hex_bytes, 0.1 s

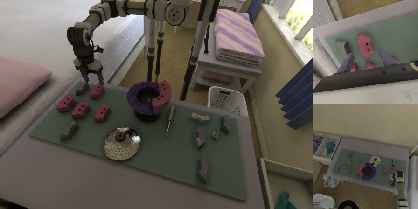R -280 504 557, 1 100 0, 96 -1 -27, 72. Base. Camera 604, 5 76 64, 100 -7 0

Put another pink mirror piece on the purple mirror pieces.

8017FB85580080080057E800800800
